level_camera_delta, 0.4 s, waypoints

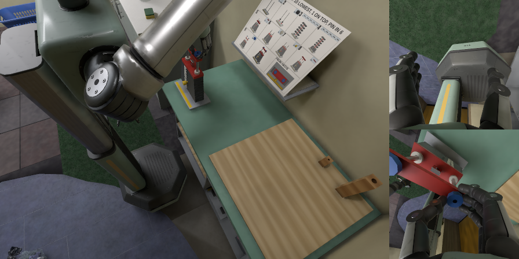R 24 547 733, 0 100 -7, 89 -3 -45, 27, tips 0 -22 145, 23 16 145, 0 23 147, -23 16 146. L -498 1230 788, -10 98 -18, 97 13 18, 126, tips 0 76 145, 23 -74 147, 0 -74 147, -23 -74 147. Base. Camera 1701, 2 86 51, 100 -2 0

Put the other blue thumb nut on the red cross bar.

R504500500500608500485t500505499i500500500m500492498r500501500 L500500500500500500500 B500500500
